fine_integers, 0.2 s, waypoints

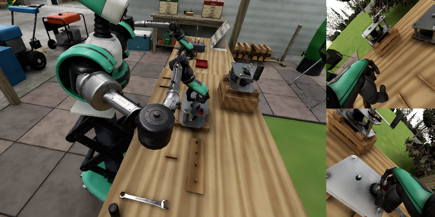R 458 -71 991, 0 0 -100, 100 -8 0, 9, tips 17 30 106, 20 65 109, 6 44 71, -10 42 64, -22 40 57. L 445 376 1023, 0 0 -100, -94 34 0, 21, tips 17 -22 107, 17 -72 108, 6 -44 74, -10 -40 66, -22 -39 59. Base. Camera 283 -703 1447, 2 78 -62, 100 1 5
45772,-7082,99087,23092,21284,18,924,1675,3039,10575,2032,6506,10881,641,4420,7120,-967,4172,6353,-2172,4034,5700,44522,37555,102301,-17982,25730,-36,2111,1721,-2186,10686,1672,-7223,10773,647,-4373,7377,-1008,-3975,6579,-2162,-3944,5935,0,0,0

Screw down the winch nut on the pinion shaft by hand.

45776,-7134,99092,23105,21254,42,507,597,3294,10574,2954,6045,10834,639,4420,7087,-967,4172,6319,-2147,4034,5655,44520,37510,102322,-17981,25728,-31,2068,1715,-2182,10685,1627,-7152,10769,646,-4358,7366,-1006,-3964,6617,-2141,-3943,5862,1,-19,-6
